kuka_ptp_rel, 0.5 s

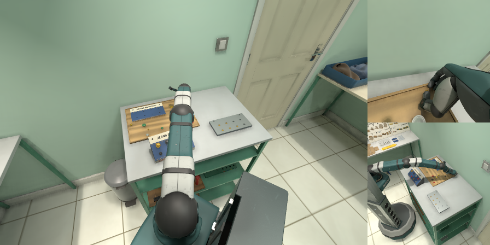R joints 62 80 34 24 34, 476 -711 7, 37 1 -93, 3 -100 0, 5, tips 18 33 106, 18 61 108, 6 44 74. Torso joints 655. Base. Head -60 46. Camera -19 102 748, 35 -60 -72, -87 -50 0

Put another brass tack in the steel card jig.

PTP_REL {A1 -0.06, A2 1.35, A3 -2.13, A4 1.01, A5 -0.02}
GRIP(4.3)
